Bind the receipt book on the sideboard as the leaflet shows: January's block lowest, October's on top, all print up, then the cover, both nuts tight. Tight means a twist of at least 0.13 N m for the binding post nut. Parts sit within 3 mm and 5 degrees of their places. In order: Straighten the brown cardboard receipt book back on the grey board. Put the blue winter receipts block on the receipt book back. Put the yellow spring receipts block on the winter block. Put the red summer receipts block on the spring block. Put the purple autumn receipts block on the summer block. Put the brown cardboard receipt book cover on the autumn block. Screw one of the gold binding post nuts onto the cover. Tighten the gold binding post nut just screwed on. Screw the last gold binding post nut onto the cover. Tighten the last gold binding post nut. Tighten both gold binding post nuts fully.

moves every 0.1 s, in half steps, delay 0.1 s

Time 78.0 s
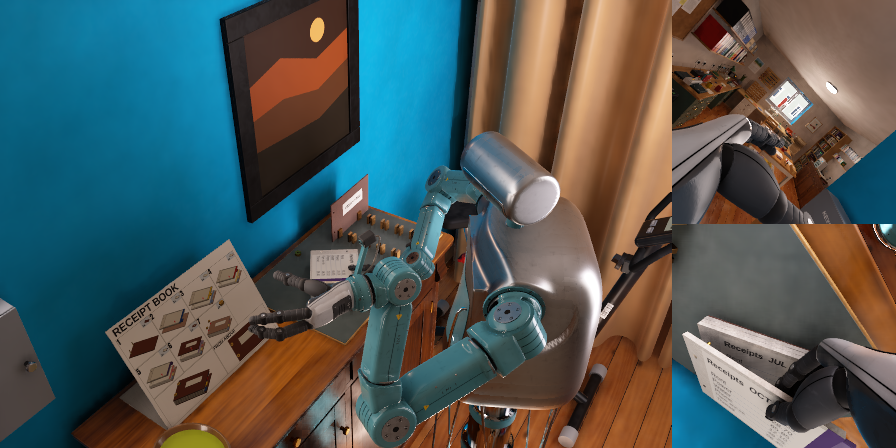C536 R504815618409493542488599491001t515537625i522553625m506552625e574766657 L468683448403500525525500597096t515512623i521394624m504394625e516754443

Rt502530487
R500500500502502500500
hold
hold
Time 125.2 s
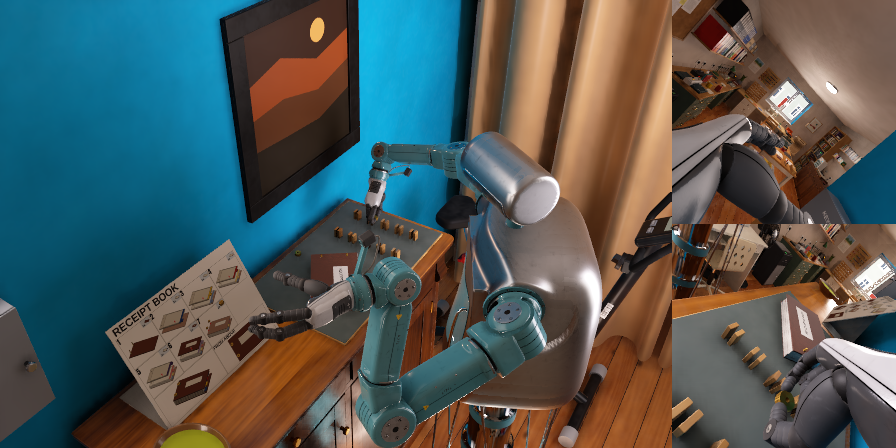C536 R525816684499600500463500407007t517531607i519562608m506545563e583749666 L468683448403500525525500597096t515512623i521394624m504394625e516754443

R507506491498480498500
R502508496
hold
hold
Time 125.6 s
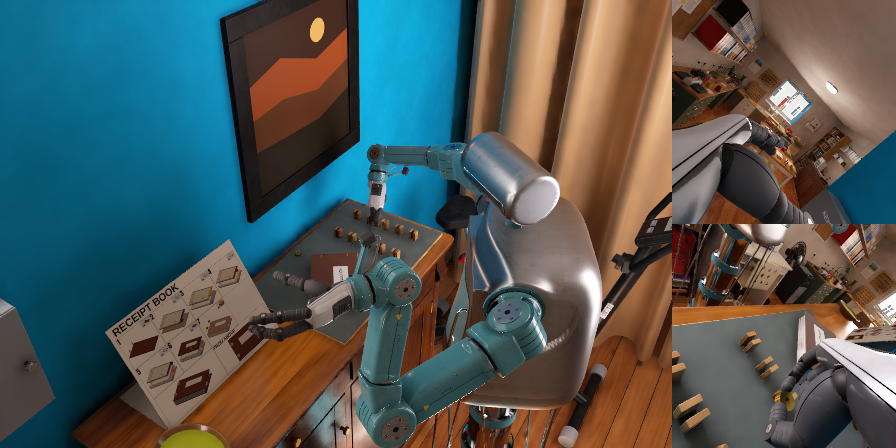C536 R527817682500600500475500403007t517531607i519562608m506545563e582750666 L468683448403500525525500597096t515512623i521394624m504394625e516754443

hold
B500500503
B500500515
B500500532
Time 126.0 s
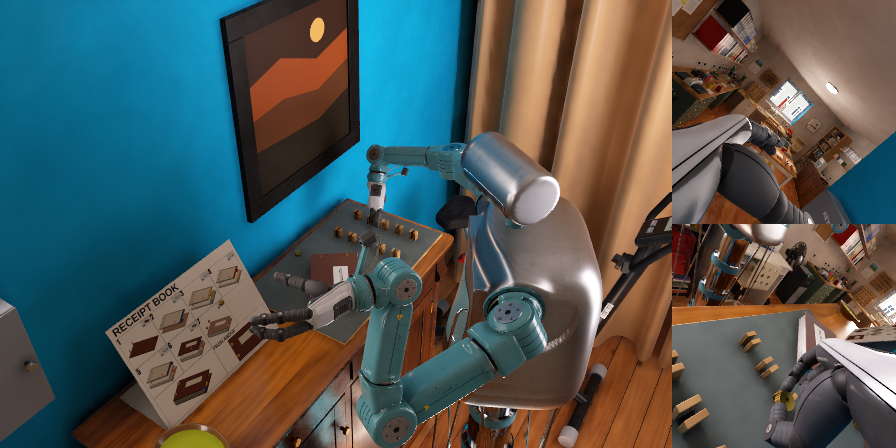C536 R524817681500600500476500403007t517531607i519562608m506545563e579750665 L469683446403500523523500597096t515512623i521394624m504394625e518754442

B500500547
B500500558
R500500500 B500500564
Rt501504498i500495497 B500500565
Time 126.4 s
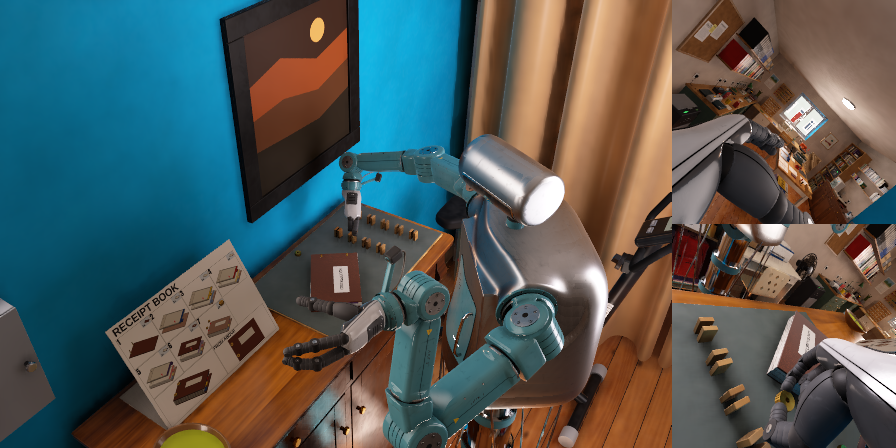C536 R500817667500600500493500400007t517531607i519562608m506545563e557750660 L486683426400500506506500600096t515512623i521394624m504394625e534754430

B500500560
B500500551
B500500537
R500500500500500502500 B500500520
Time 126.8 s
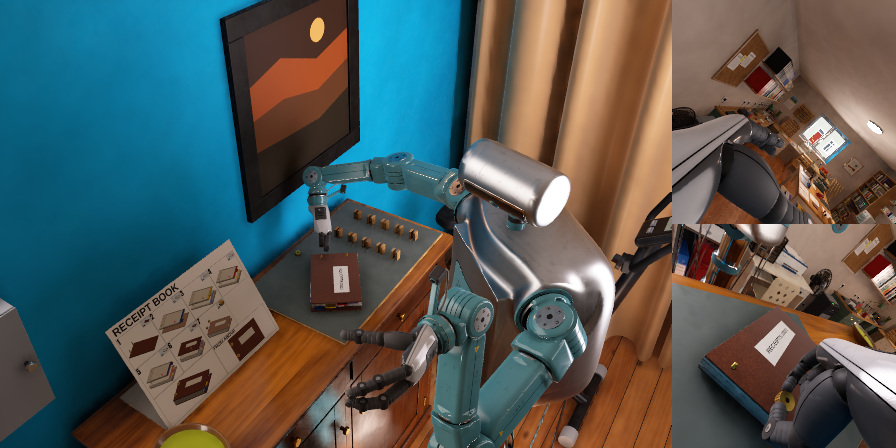C536 R481817650501600500509500400007t518531607i518562608m506545563e538750653 L504683409400500491491500600096t515512623i521394624m504394625e551754422

hold
hold
hold
R500500500
